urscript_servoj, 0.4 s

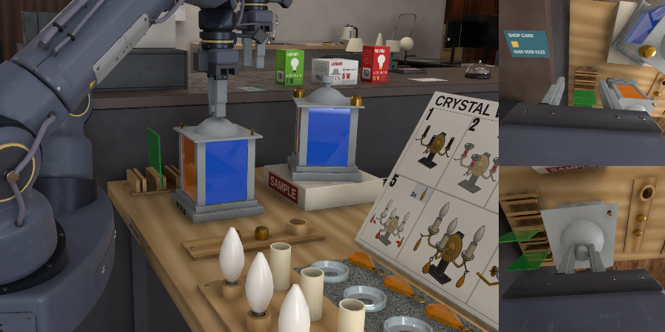R joints -47 63 27 54 -33 86 55, 365 254 206, 0 0 -100, 29 -96 0, 23. L joints 50 30 48 55 -42 98 1, 469 506 282, 0 0 -100, 28 -96 0, 60. Torso joints 479. Base. Camera 289 -838 382, 13 96 -26, 99 -12 2
servoj([-0.8239, 1.1077, 0.4685, 0.9356, -0.5689, 1.5096, 0.9627]) # right
rq_move(201) # right
servoj([0.8703, 0.5251, 0.8387, 0.9529, -0.7416, 1.7171, 0.0243]) # left
rq_move(116) # left
set_torso([0.479])
set_base([0.000, 0.000, 0.0000])

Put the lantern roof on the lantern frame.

servoj([-0.8249, 1.1086, 0.4679, 0.9325, -0.5691, 1.5115, 0.9620]) # right
rq_move(153) # right
